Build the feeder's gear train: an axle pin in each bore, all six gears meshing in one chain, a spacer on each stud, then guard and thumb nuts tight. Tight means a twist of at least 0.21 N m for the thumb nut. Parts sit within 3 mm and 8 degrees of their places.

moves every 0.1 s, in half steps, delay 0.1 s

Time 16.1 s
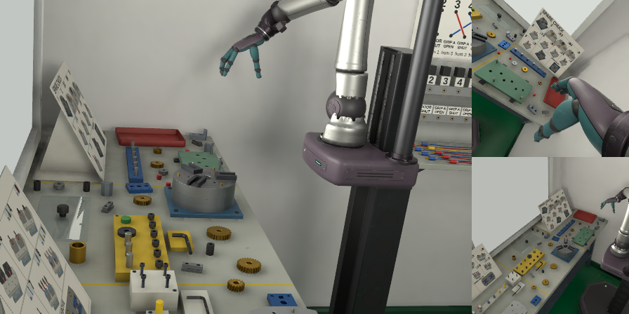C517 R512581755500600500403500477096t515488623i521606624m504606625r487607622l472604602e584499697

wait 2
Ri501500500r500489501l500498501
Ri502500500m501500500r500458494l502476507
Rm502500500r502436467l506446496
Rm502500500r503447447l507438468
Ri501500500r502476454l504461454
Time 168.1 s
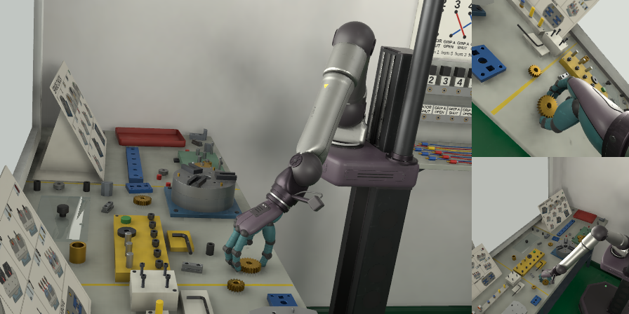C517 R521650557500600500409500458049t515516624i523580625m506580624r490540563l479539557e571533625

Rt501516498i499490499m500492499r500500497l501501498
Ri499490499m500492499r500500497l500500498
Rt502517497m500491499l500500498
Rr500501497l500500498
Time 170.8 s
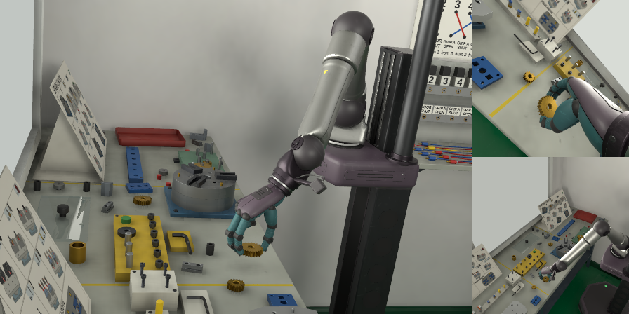C517 R521639558500600500409500458045t516517624i523577625m507578625r490542556l478542551e571526631

R500444513
R498448522
R494452529
R491458542
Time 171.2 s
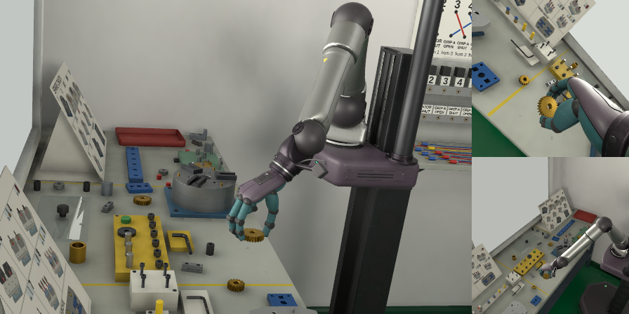C517 R521632560499600500409500458045t516517624i523577625m507578625r490542556l478542551e570522635

R492464548
R490470549
R490474546
R492478540
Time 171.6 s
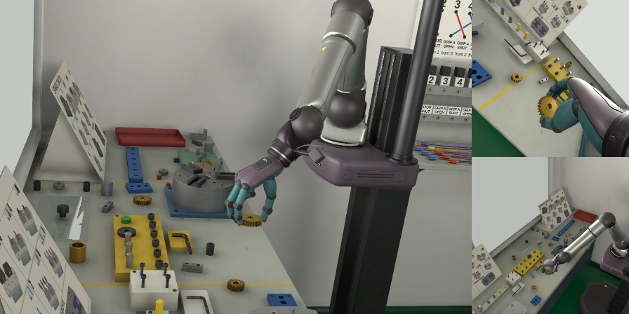C517 R519626568499600500409499458045t516517624i523577625m507578625r490542556l478542551e571516643

R495480535
R496484527
R496488520
hold
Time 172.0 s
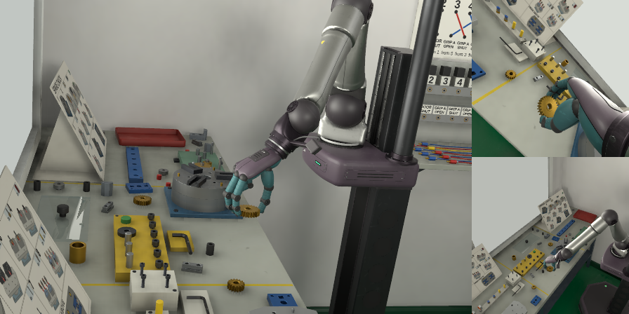C517 R518624572500600500409500458045t516517624i523577625m507578625r490542556l478542551e571514647

hold
R502496504
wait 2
R500496510
R496494520
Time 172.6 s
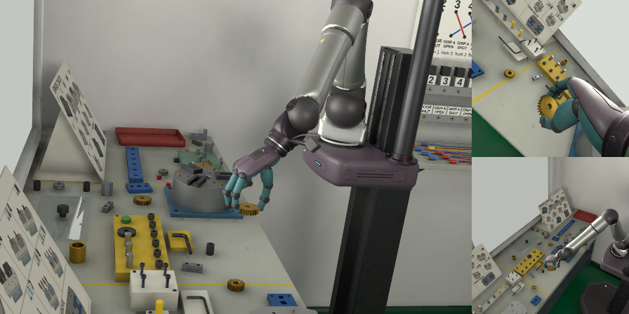C517 R518624573500600500409500458045t516517624i523577625m507578625r490542556l478542551e571513647

R493494533
R490494546i500492499m499491498r500501500
R489492561
R486492574
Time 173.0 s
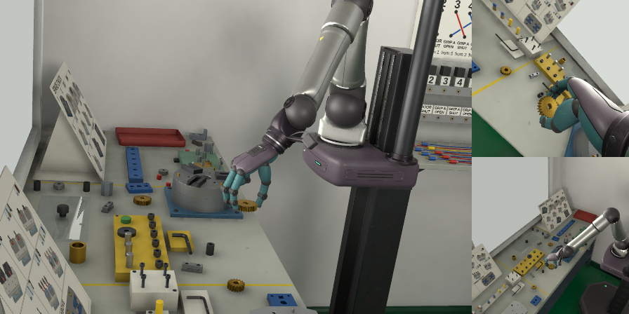C517 R516623578500600500409500458045t516517624i523577625m506578625r490543556l478542551e571512649

R482490584
R482490591
R481490596
R481492596
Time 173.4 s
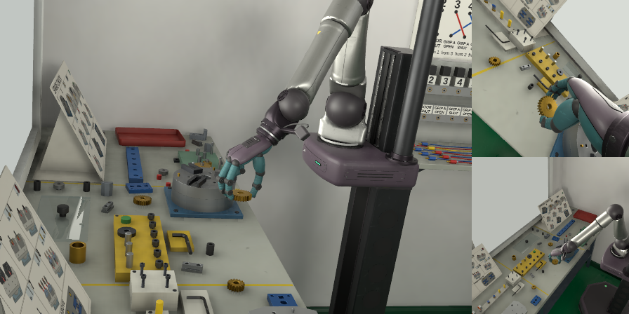C517 R513622591499600500409499458045t516517624i524577625m506578625r490543556l478542551e573508656

R482492597
R479490597
R481490598
R479492597
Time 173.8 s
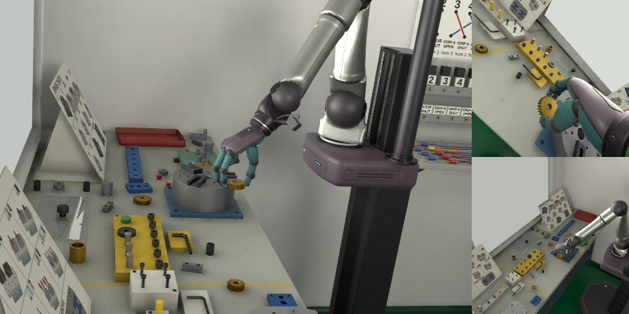C517 R510621606499600500409499458045t516517624i524577625m506578625r490543556l478542551e574505664

R479496597501500498500
R479498597
R481498598
R481498598500498500500
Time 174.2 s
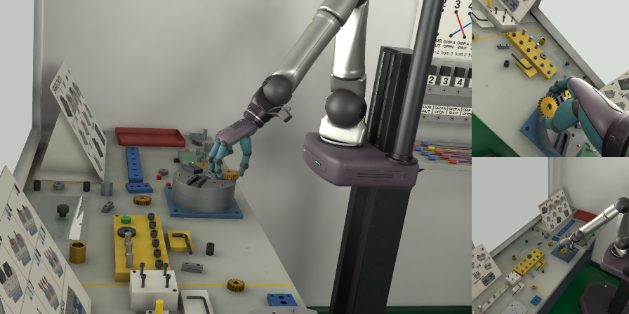C517 R506621622500600500409500458045t516517624i524577625m506578625r490543556l478542551e575502672

R481500598
R482498597
R484498585
R487496572
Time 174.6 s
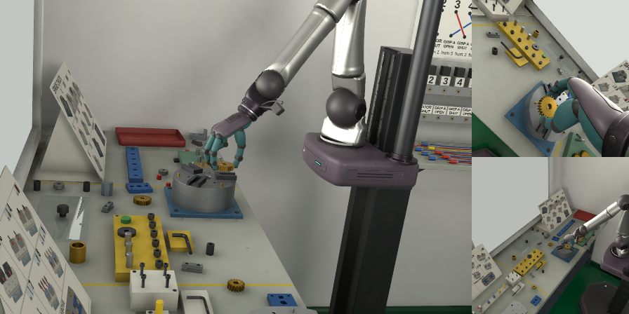C517 R503621637500600500410500457045t516517624i524577625m506578625r490543556l478542551e574501680

R489498564
R488498558500498500500
R488498558
R488498558
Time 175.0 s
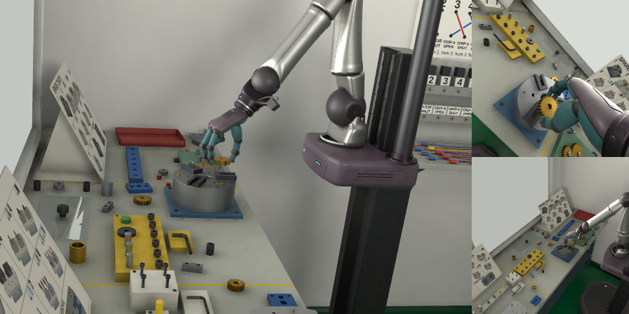C517 R501621648500600500410500456045t516517624i524577625m506578625r490543556l478542551e573500690

R490498559
R489498561
R487496562
R486496567
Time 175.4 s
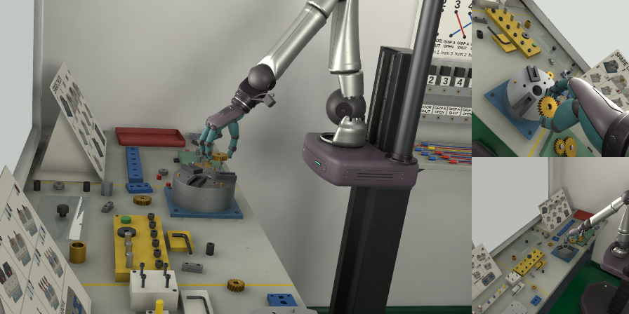C517 R499621656500600500410500456045t516517624i524577625m506578625r490543556l478542551e572501697

R484496575500498500500e497510576
R481498586e498516587
R479500592499498502500e501522597
R478502596e503528603
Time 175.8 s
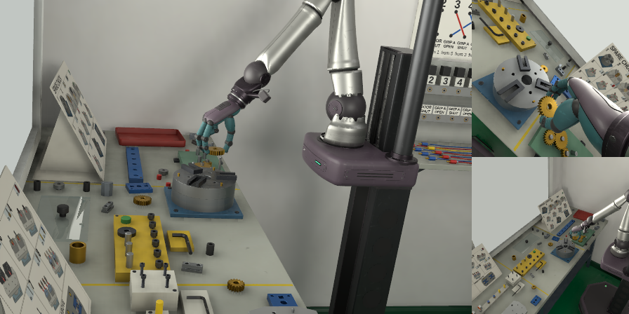C517 R496621668501600500410501456045t516517624i524577625m506578625r490543556l478542551e571502709

R479506597e506534603
R479510597
R481512596
R481514596
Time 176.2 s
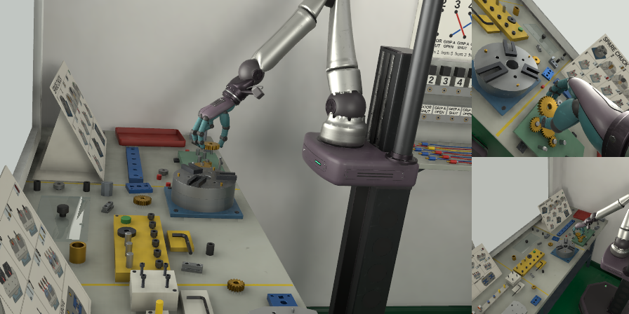C517 R492622686500600500411500455045t516517624i524577625m506578625r490543556l478542551e572509730

R481514596
R481516596t500516497
R482518594
R482522591
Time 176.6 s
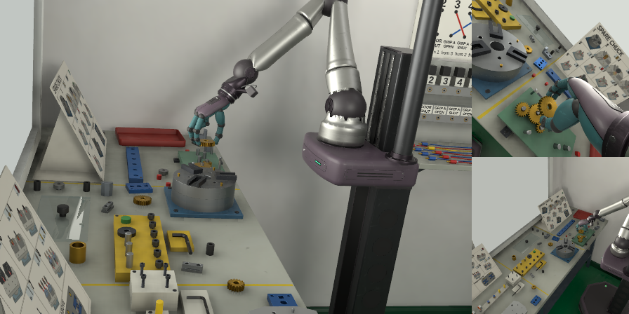C517 R489625699500600500411500455045t516517624i524577625m506578625r490543556l478542551e574515741

R485530584
R489538574
R493544556
R495546537
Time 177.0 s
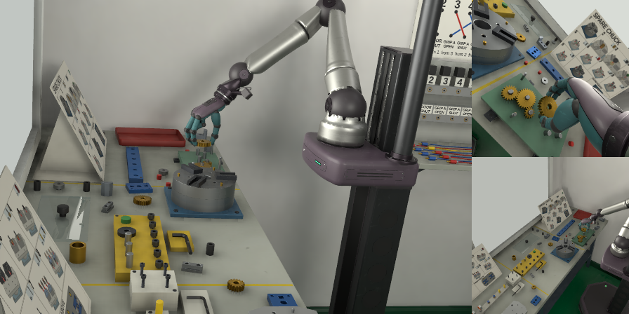C517 R487631714500600500411500455045t515517624i524577625m506578625r490543556l478542551e575526754

R499540520
R501532508
hold
R501508498
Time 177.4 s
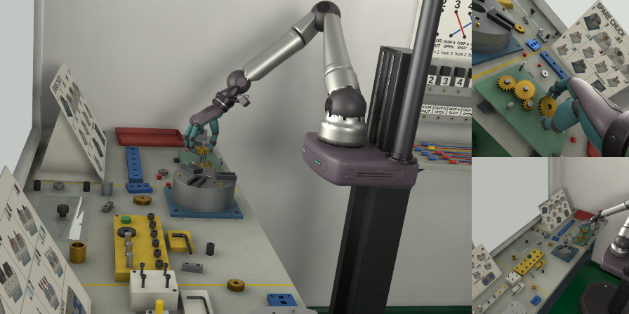C517 R486637716500600500411500455045t515517624i524577625m506578625r490543556l478542551e573528756

R501502498
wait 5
R503498497
hold
hold
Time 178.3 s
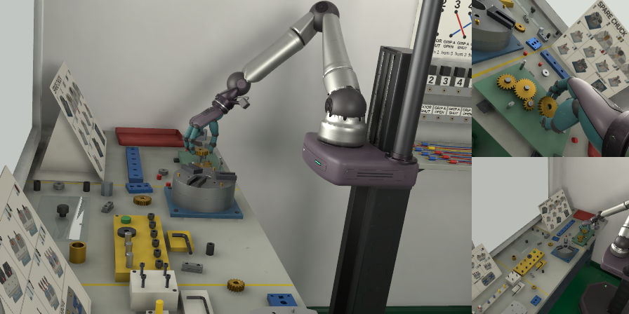C517 R486638716500600500411500455045t515517624i524577625m506578625r490543556l478542551e572529756

R501498498
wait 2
R500500497502498501500
R501504496
R501506496503496503500
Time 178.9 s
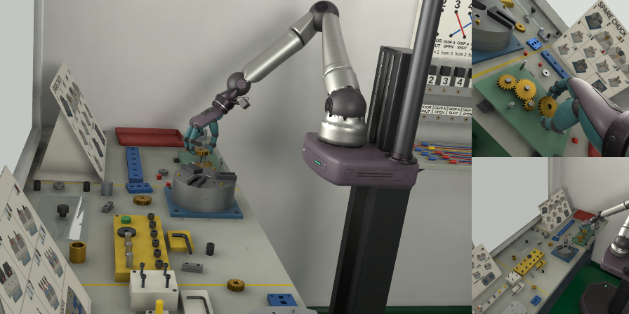C517 R486638716500600500411500455045t515517624i524577625m506578625r490543556l478542551e572528756

R501508496
R501508498
R501510498
R501508498
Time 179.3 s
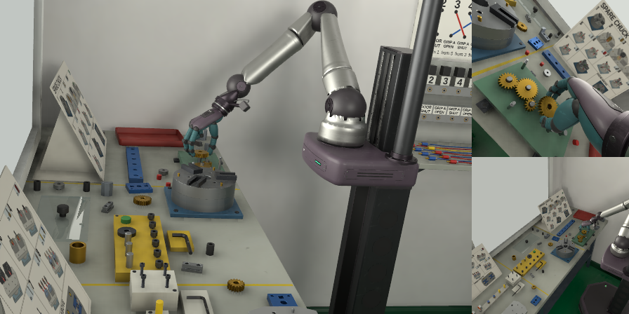C517 R486639716499600501411500454045t515517624i524577625m506578625r490543556l478542551e570528755

R501508498
hold
hold
hold
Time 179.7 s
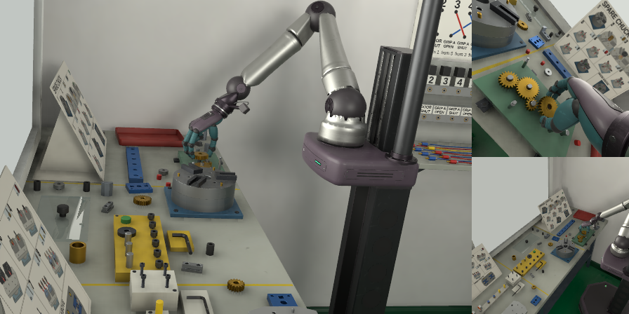C517 R486641716499600501411500454045t515517624i524577625m506578625r490543556l478542551e569529755

hold
R501502498
R501504498
R501508498
R501508498
R501508498
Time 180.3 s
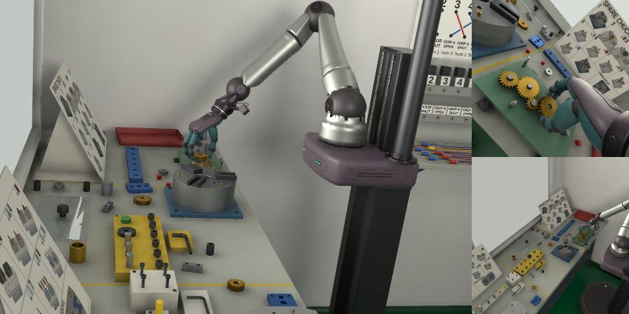C517 R486642715499600501411499454045t515517624i524577625m506578625r490543556l478542551e568529755

R501508498t502516498i499492499m500491497
hold
hold
hold
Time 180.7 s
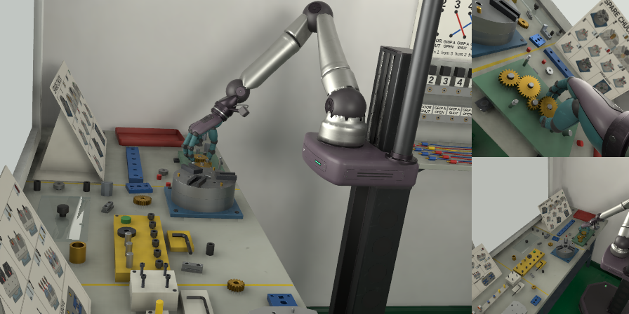C517 R486643715499600501411500454045t516517624i524577625m506577624r490543556l478542551e567529755

hold
R501502498
R501504498
R501506498
R503506500
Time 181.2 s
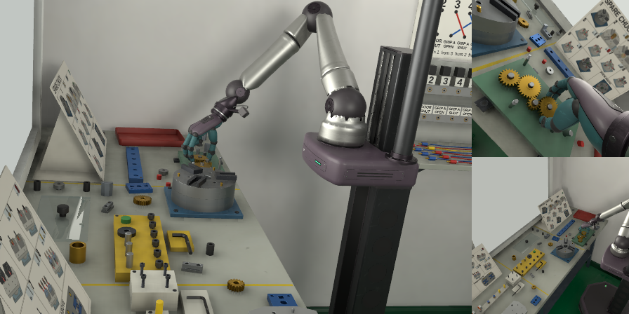C517 R486644715499600501411499454045t516516625i524576625m506577624r490543556l478542551e566530755

R503506500
hold
hold
hold
